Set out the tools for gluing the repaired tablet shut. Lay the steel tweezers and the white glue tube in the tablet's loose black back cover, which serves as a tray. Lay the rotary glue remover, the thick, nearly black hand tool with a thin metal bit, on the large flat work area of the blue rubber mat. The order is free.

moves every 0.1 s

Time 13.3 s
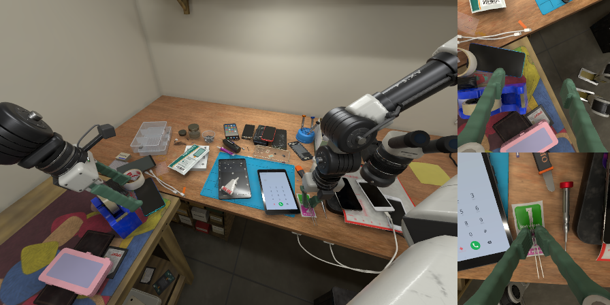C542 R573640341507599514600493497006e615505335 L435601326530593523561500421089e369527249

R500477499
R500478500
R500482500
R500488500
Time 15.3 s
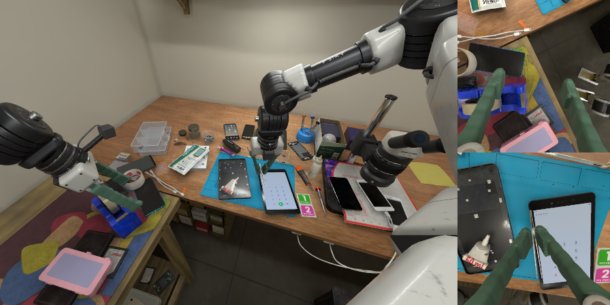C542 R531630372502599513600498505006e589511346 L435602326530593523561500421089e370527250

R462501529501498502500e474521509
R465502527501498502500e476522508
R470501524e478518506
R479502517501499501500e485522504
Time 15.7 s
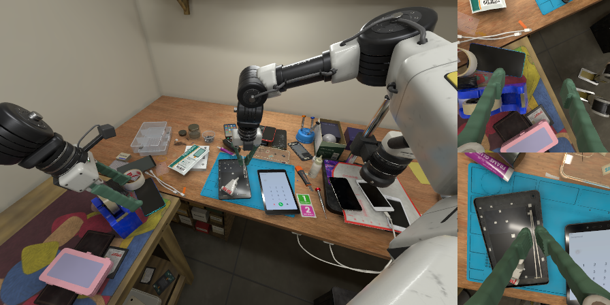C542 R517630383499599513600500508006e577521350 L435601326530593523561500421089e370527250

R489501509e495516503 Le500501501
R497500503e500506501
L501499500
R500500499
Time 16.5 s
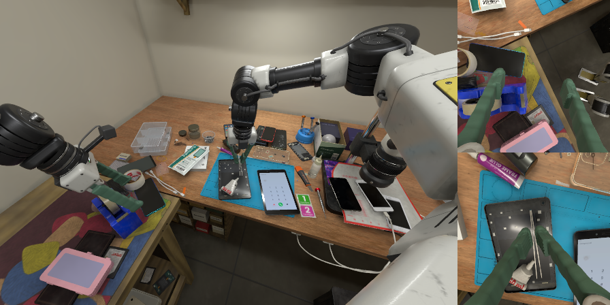C542 R513631386499599514600500509006e576525351 L435602326530593523561500421089e370527250

R501507500
R502513500500498500500
R502516501500498500500
R502517501500498500500
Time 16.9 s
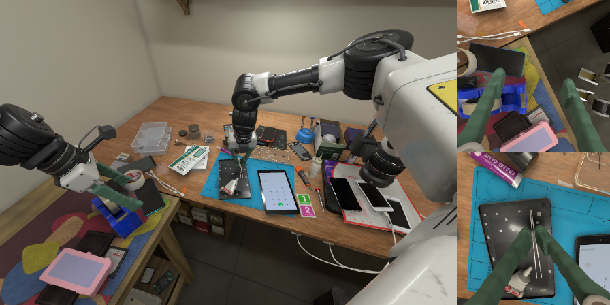C542 R514637387498599514599500512006e575528351 L435602326530593523561500421089e370527250

R501515500
R500512500
R500508500e501509501
R500505500500500500508
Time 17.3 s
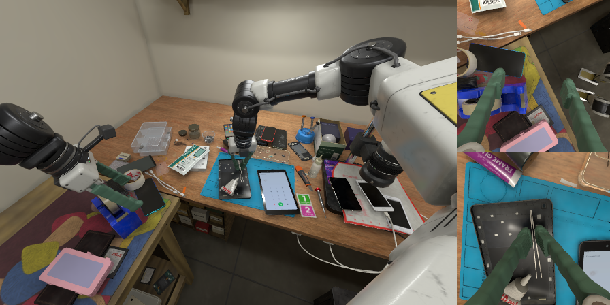C542 R514641386498599514599500512006e575531351 L435602326530593523561500421089e370527250

hold
hold
hold
R500501500
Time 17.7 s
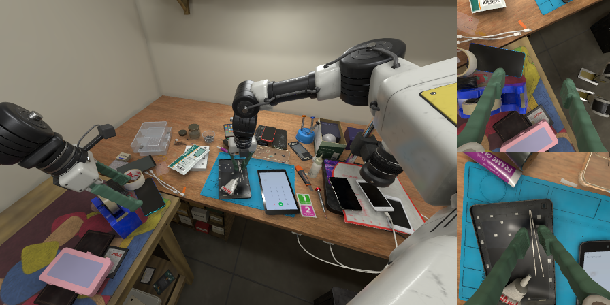C542 R514641387498599514599500512014e575531351 L435601326530593523561500421089e370527250

hold
hold
hold
R500491500
R500482500500499500500
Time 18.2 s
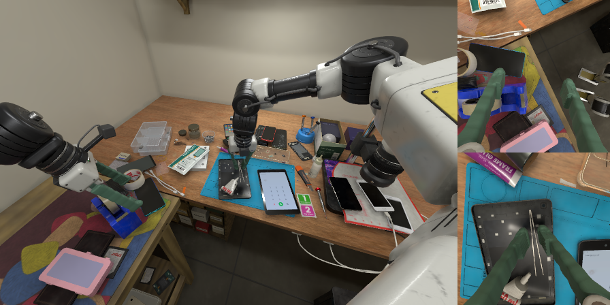C542 R514639386498599514599500513014e575530351 L435601326530593523561500421089e370527250

R499475503501498500500
R499474506502497500528
R498479513503494501500
R496486519504491501500
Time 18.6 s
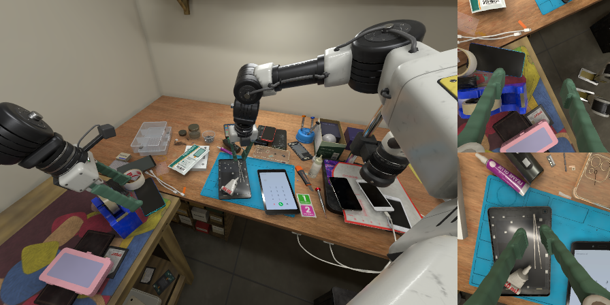C542 R513629391496598518598500520026e577524350 L435601326530593523561500421089e370527250

R494492524506488501500e502499500 Le500500499
R493495528508486502500
R493497529508486503500
R493497530508486504500
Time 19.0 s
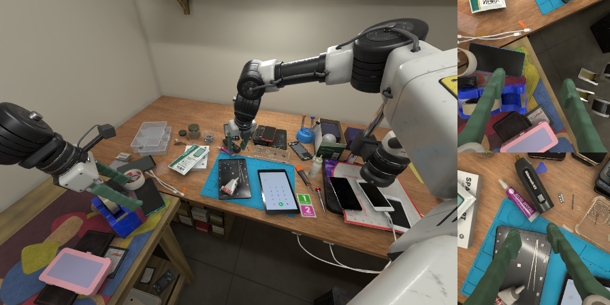C542 R510627403488596526592500540042e578523350 L435601326530593523561500421089e370527250

R493497529507486504500
R494496529507486504500
R493496528507486504500
R494497526507487505500e510508500
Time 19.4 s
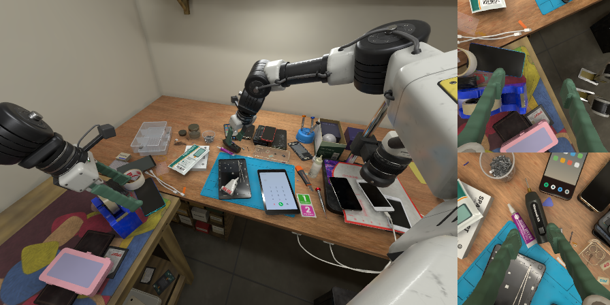C542 R507625414478592532582500557042e580524350 L435601326530593523561500421089e370527250

R495497522506489505500
R497498517504492503500
R498499508502496502500
hold
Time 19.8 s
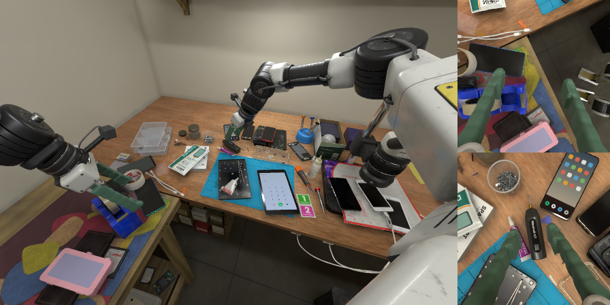C542 R506625422470589534574500567042e582527350 L435602326530593523561500421089e370527250

R500500500
R500500500500500500500
hold
R500501500500500500503
R498508502500500500503
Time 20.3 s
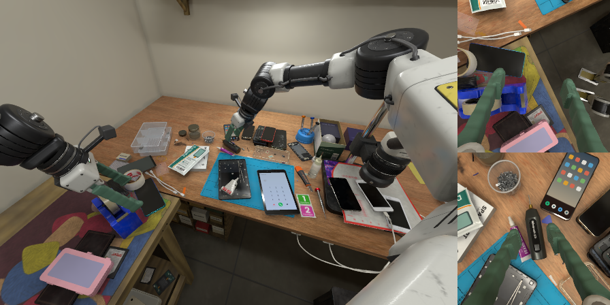C542 R506625422470589534574500567042e582527350 L435602326530593523561500421089e370527250

R497515504500499500503
R497520503500499500495
R498521502
R499520500
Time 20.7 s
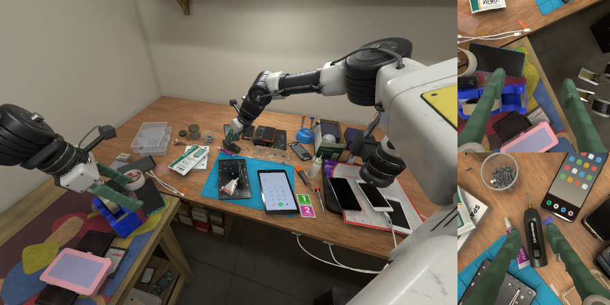C542 R504633423469589533574500567040e578532351 L435602326530593523561500421089e370527250

R500516500
R500513500
R501510500
hold
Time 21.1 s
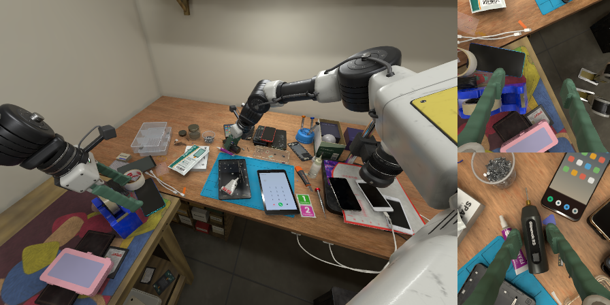C542 R504639423469589533574500568040e577535351 L435602326530593523561500421089e370527250

hold
R500500500500500500482
hold
hold
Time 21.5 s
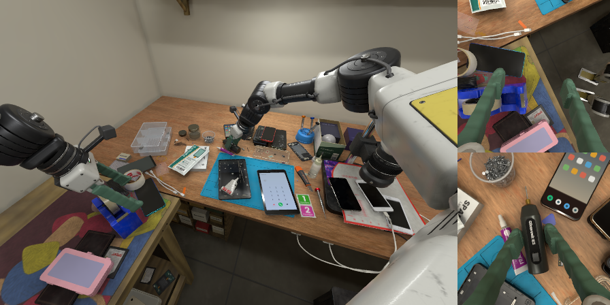C542 R504640423469589533574500567032e577535351 L435602326530593523561500421089e370527250

hold
hold
hold
hold
hold
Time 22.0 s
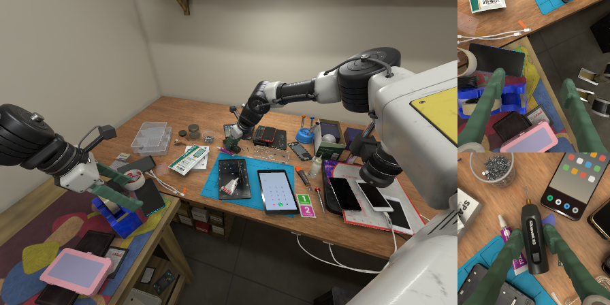C542 R504640423469589533574500567031e577535351 L435602326530593523561500421089e370527250

R500491501e504498500
R501482500
R503476494500502500500
R504474487500504500500
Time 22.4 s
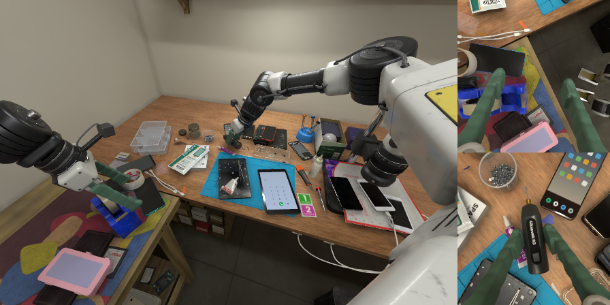C542 R505632422470589534575500566031e581531350 L435601326530593523561500421089e370526249

R509482476500508500500
R512490467500512500500
R515496460499514500500e521494496
R517498456499516500500e519497496
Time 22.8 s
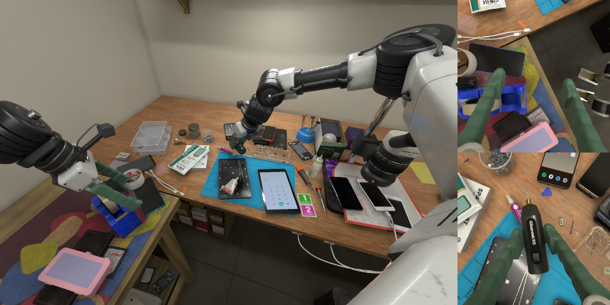C542 R511626405477589540586500550031e590525349 L435601326530593523561500421089e370527250

R517500454499516499500e513497498
R517500454499516499500
R518501455499517499500
R519502455499517499500
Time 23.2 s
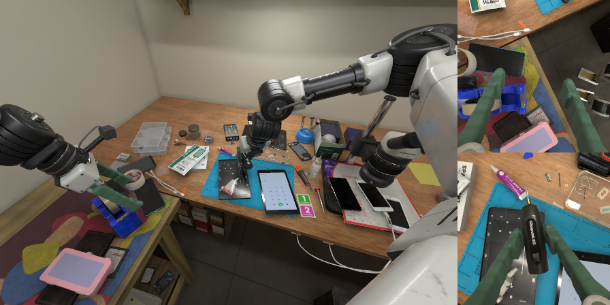C542 R518628388486589544595500530031e594525348 L435602326530593523561500421089e370527250

R519501457499516499500
R518500459499516499500e487498502
R514500465499513499500e485499503
R511501474500510499500e484496502
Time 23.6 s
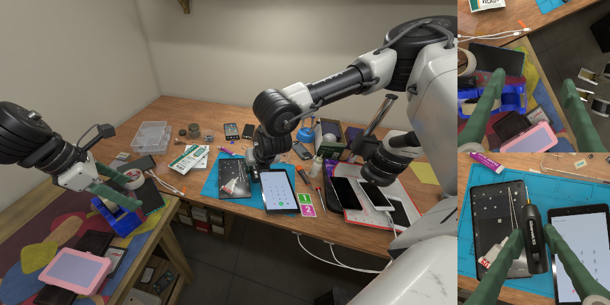C542 R526626369496589546600501507031e591522348 L435601326530593523561500421089e370527250

R505500486500506499500
R502501495
hold
hold
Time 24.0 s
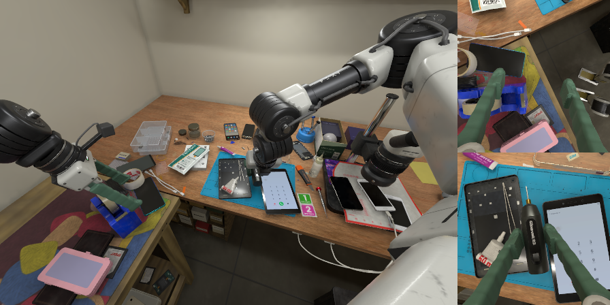C542 R527626366499589546600500503031e587520348 L435600325530593523561500421089e370526249

R501506500
R501513500
R501517500
R501517500
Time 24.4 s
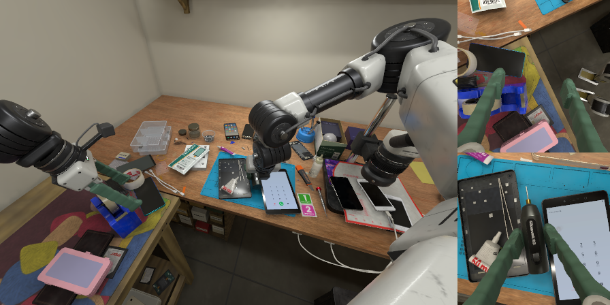C542 R528632366499589546600499503031e587523349 L435600325530593523561500421089e370526249

R501514500
R500511500
R500509500
R500506500500500500514
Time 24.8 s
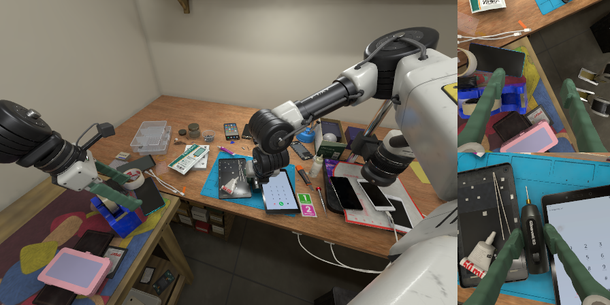C542 R528637367499589546600499503031e586527350 L435600325530593523561500421089e370526250

R500503500500500501509
hold
hold
hold
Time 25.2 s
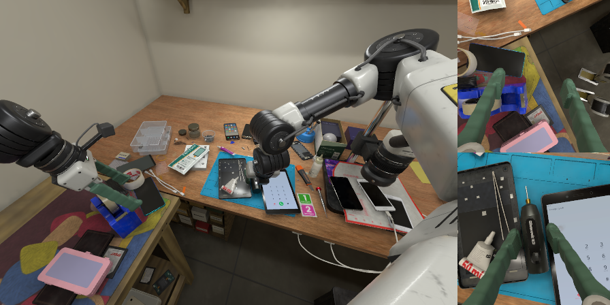C542 R528637367498589546600500503041e586527350 L435600325530593523561500421089e370526250

hold
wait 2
R500491500
R500482501500500500540e504490497
R501473502499500499540e507486497
